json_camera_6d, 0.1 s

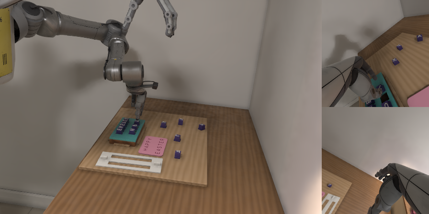R -34 -208 913, -9 94 33, 96 17 -22, 104, tips 9 -10 133, 25 112 135, 7 113 135, -11 113 131. L -89 31 1424, -9 94 33, -13 32 -94, 15, tips 15 -29 134, 16 -72 135, 7 -47 80, -11 -43 71. Base. Camera 1431, 9 -94 -33
{"right": {"position": [-0.034, -0.208, 0.913], "rotation": [0.265, -0.297, 0.917, 0.960, 0.168, -0.223], "gripper": 0.104, "thumb": [0.009, -0.010, 0.133], "index": [0.025, 0.112, 0.135], "middle": [0.007, 0.113, 0.135], "ring": [-0.011, 0.113, 0.131]}, "left": {"position": [-0.089, 0.031, 1.424], "rotation": [0.988, 0.123, -0.093, -0.128, 0.318, -0.939], "gripper": 0.015, "thumb": [0.015, -0.029, 0.134], "index": [0.016, -0.072, 0.135], "middle": [0.007, -0.047, 0.080], "ring": [-0.011, -0.043, 0.071]}, "base": [0.000, 0.000, 0.000]}

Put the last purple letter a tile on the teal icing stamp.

{"right": {"position": [-0.033, -0.208, 0.913], "rotation": [0.265, -0.298, 0.917, 0.960, 0.167, -0.223], "gripper": 0.104, "thumb": [0.009, -0.010, 0.133], "index": [0.025, 0.112, 0.135], "middle": [0.007, 0.113, 0.135], "ring": [-0.011, 0.113, 0.131]}, "left": {"position": [-0.059, 0.015, 1.426], "rotation": [0.973, 0.151, -0.175, -0.214, 0.307, -0.927], "gripper": 0.014, "thumb": [0.014, -0.028, 0.134], "index": [0.016, -0.072, 0.135], "middle": [0.007, -0.047, 0.080], "ring": [-0.011, -0.043, 0.071]}, "base": [0.000, 0.000, 0.000]}
